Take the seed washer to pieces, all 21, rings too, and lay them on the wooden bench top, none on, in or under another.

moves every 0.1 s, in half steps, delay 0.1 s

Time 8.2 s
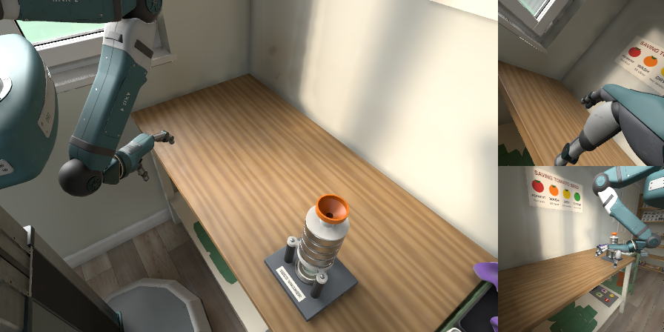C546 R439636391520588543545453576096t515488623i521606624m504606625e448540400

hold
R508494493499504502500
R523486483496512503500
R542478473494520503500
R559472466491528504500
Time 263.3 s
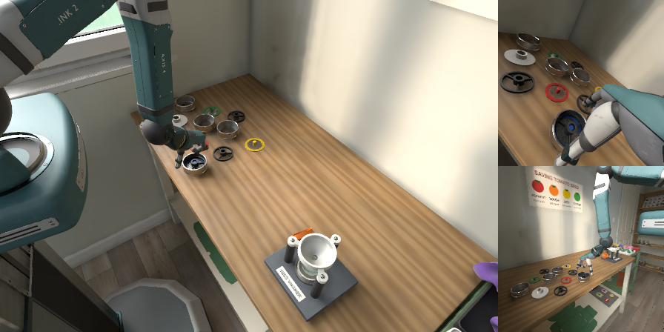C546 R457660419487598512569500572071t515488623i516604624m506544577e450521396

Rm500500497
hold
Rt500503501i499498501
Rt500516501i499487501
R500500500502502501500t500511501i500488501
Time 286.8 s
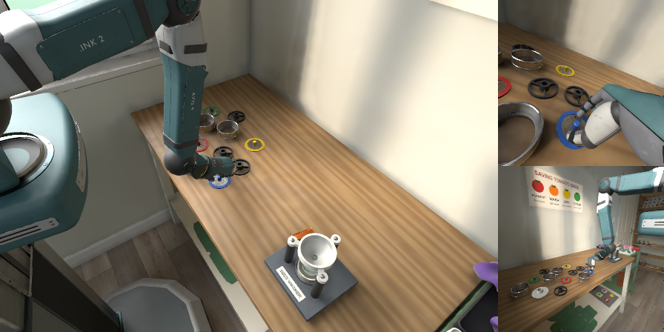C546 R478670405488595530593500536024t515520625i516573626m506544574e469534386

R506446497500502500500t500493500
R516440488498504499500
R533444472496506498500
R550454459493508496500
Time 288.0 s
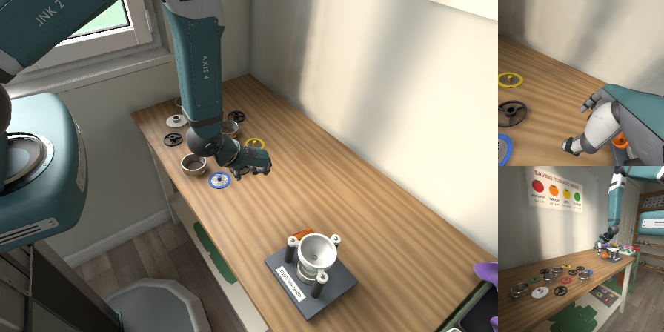C546 R506643383497598519597498522040t515509625i515584625m506544574e474506361

R564468441490508497500
R560472435491508500500
R554480429491510500500
R549486422492510498500
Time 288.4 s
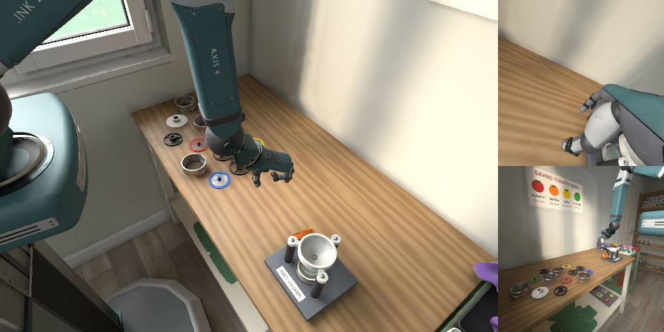C546 R518637371499599513599499517040t515509625i515584625m506544574e474499351

R541492415492512498500
R541492413491512500500
R542494411493512501500
R542494411493512501500
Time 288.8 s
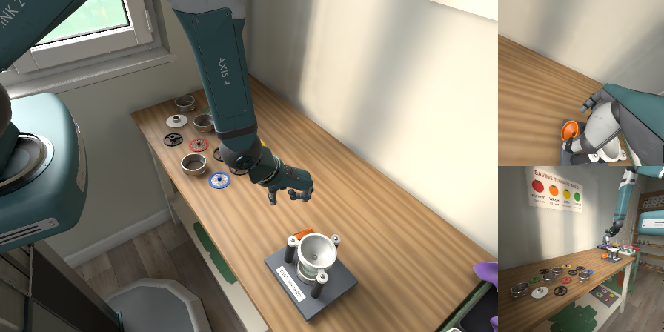C546 R527635354500600508600499509040t515509625i515584625m506544574e476498341

R542496411493510501500
R538496418493508501500
R533498427493508501500
R525498441496506500500
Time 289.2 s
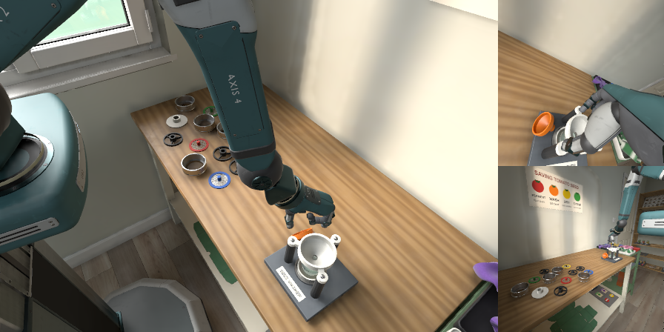C546 R535634337500600503600500501040t515509625i515584625m506544574e477498331

R517498459496504500500
R512498474
R505498487
hold
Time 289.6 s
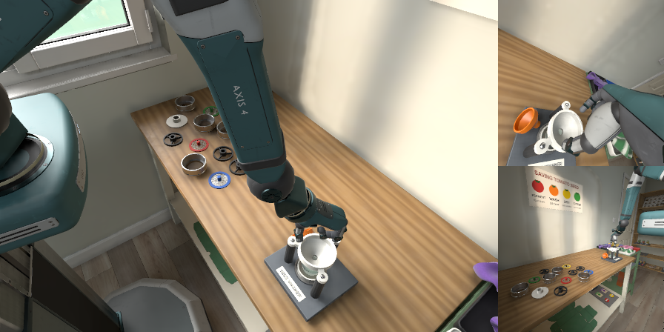C546 R538634330500600500600500499040t515509625i515584625m506544574e478499326

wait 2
Rm500500501
Rt500496500i501506501m500500510
Rt500488500i503513501m499511532
Rt500483499i505518499m498540546
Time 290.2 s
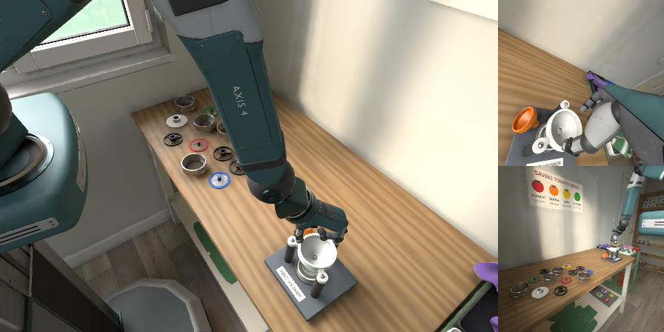C546 R538633329500600500600500499042t515508625i515586625m506543577e478499326

Rt500483498i505514498m499553538
Rm499545517
Rm500525502
Rt500499500m500513500
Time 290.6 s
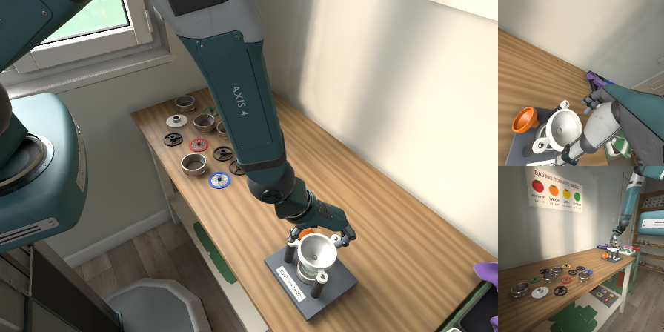C546 R538634329500600500600500499095t515489623i520605624m504593626e478499326

Rm500507500
hold
Rt500502501i500497501m500498500
R502504501t500503501i500495502m500499500
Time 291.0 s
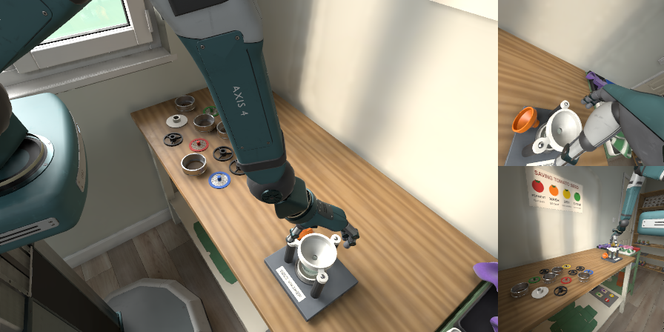C546 R538634329500600500600500499096t515488623i521605624m504606625e478499326

R502508501t500501501i500498501
R504512502t500502501m500498500
R504516500
R504520500
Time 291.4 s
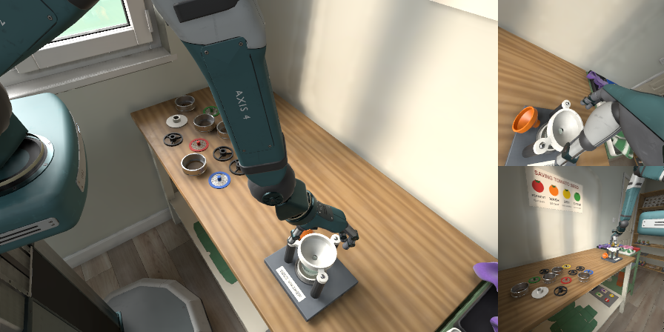C546 R539635329500600500600500499096t515490624i521603625m504604625e479500326

R504526500
R502528501
R502528501
R500526500
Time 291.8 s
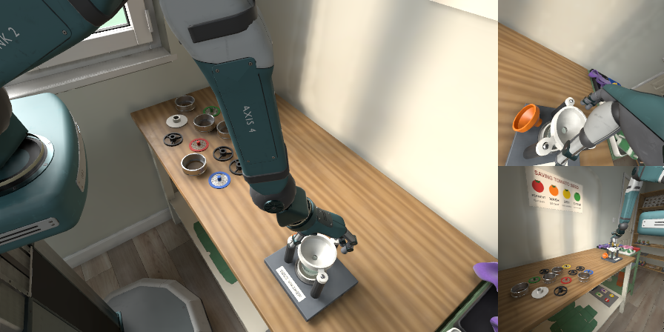C546 R539641329500600500600500499096t515491624i521603625m504603625e482504326

R500522500
R500518500
R500512500
R500508500
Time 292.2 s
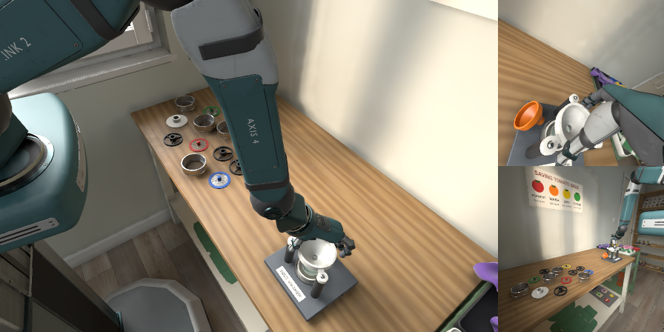C546 R539645330500600500600500499096t515491624i521603625m504603625e484508326

hold
hold
Rt500502500i500499500m500498500
Rt500505500i500497500m500495500
Ri500496500
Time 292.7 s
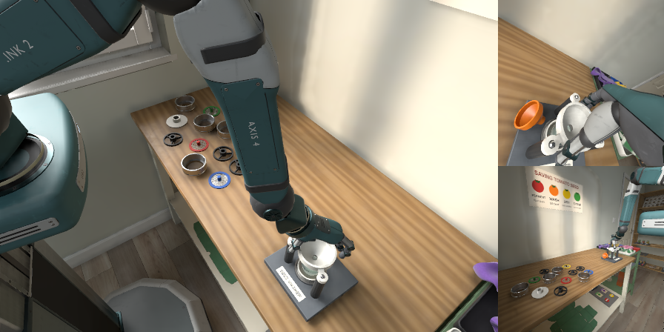C546 R540646330500600500600500499096t515491624i521602625m504602625e484509326

Ri500495500m500495500
Rt500498501i500495500m500495500
Rt500497501i500496500m500495500
Ri500496500m500495500
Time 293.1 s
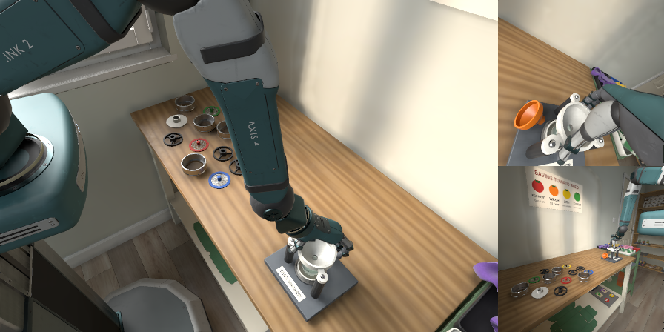C546 R540646330500600500600500499086t515494624i521595626m504595625e484509326

Ri500496500m500495500
Ri501496500m499500500
R498500499t500503501i500499500m500499500
Rt500509502i500496501m500498500
Rt500513503i500493501m500496500
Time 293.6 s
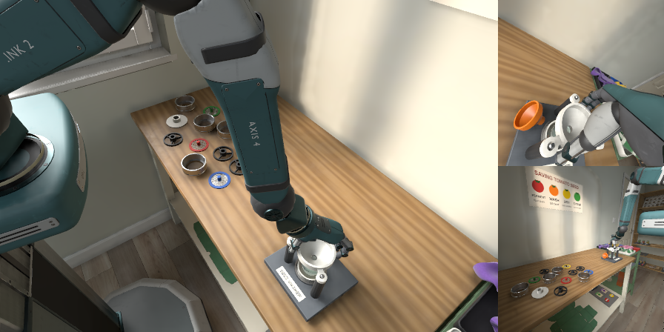C546 R540646329500600500600500499085t515492624i521592625m504593625e484509326

hold
hold
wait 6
R500496500
R500494500
